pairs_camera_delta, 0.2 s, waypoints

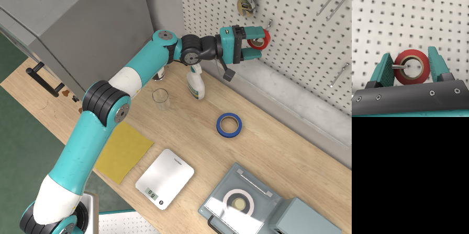R 228 -208 824, 99 -10 -6, 10 61 79, 59. Camera 2162, -9 -34 -93

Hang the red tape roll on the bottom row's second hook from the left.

position x=-1 y=+0 z=-1 grip=+33
